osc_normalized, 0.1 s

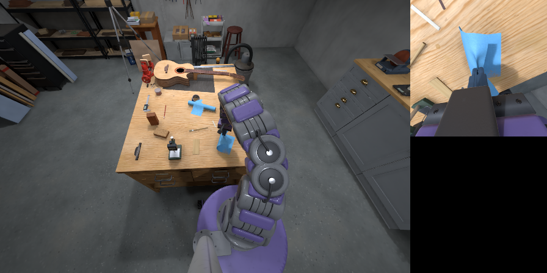R 570 -38 1030, -1 -3 -100, -40 -92 3, 2. Base. Head -4 58. Camera 44 137 1850, 53 -4 -85, -7 -100 0

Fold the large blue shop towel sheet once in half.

[-0.033, -0.054, -0.044, 0.014, -0.001, -0.013, 0.99, 0.000, 0.000, 0.000, 0.000, 0.000]
